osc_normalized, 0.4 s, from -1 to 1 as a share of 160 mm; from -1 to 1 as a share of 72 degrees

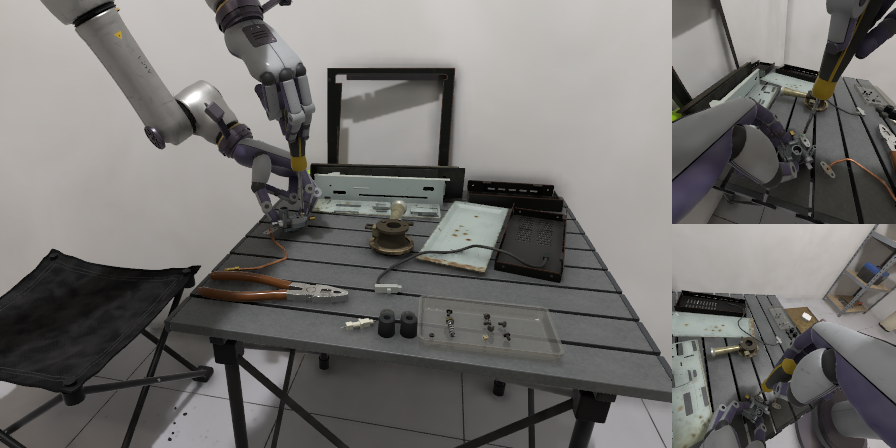R 583 19 178, 21 2 -98, -27 -96 -8, 14, tips 13 36 136, 24 69 138, 5 63 137, -11 28 71. L 602 62 23, -30 -55 -78, -88 48 0, 30, tips 17 -29 136, 24 -73 137, 5 -78 137, -11 -28 70. Camera 145 -487 320, 66 63 -40, 69 -72 -1

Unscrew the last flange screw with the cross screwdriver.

[0.001, 0.001, 0.014, 0.000, 0.000, 0.000, 1.00, 0.000, 0.012, 0.000, 0.000, -0.007, -0.001, 0.000, -0.007, -0.001, 0.000, 0.000, 0.000, 0.000, 0.000, 0.000, 0.000, 0.000, 0.000, 0.71, -0.006, 0.013, 0.001, 0.000, -0.006, 0.001, 0.000, 0.000, 0.000, 0.000, 0.000, 0.000]
